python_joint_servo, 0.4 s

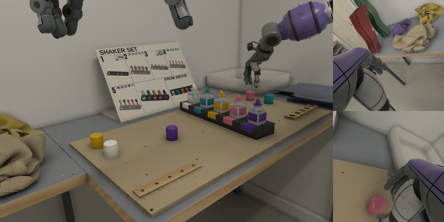R joints 127 76 -123 80 -120 52 -109, 510 -579 89, -2 0 -100, 64 -77 -1, 49, tips 15 15 124, 24 79 126, 6 79 126, -10 40 66. L joints 104 77 -46 127 73 -103 60, 430 329 331, 0 1 -100, -94 -34 0, 96, tips 15 12 123, 21 -106 124, 4 -106 125, -13 -107 122. Torso joints 436. Base. Camera 261 528 318, 50 -81 -30, -86 -51 -5
right.servo_j([2.216, 1.328, -2.143, 1.401, -2.100, 0.907, -1.901])
right.gripper.move(0.049)
right.move_thumb(0.015, 0.015, 0.124)
right.move_index(0.024, 0.079, 0.126)
right.move_middle(0.006, 0.079, 0.126)
right.move_ring(-0.010, 0.040, 0.066)
left.servo_j([1.820, 1.344, -0.798, 2.210, 1.274, -1.793, 1.044])
left.gripper.move(0.096)
left.move_thumb(0.015, 0.012, 0.123)
left.move_index(0.021, -0.106, 0.124)
left.move_middle(0.004, -0.106, 0.125)
left.move_ring(-0.013, -0.107, 0.122)
torso.move(0.436)
base.move(0.000, 0.000, 0.000)

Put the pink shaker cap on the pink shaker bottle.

right.servo_j([2.121, 1.297, -2.128, 1.315, -2.082, 0.781, -1.933])
right.move_ring(-0.010, 0.040, 0.065)
left.servo_j([1.816, 1.346, -0.801, 2.211, 1.272, -1.789, 1.046])
torso.move(0.437)
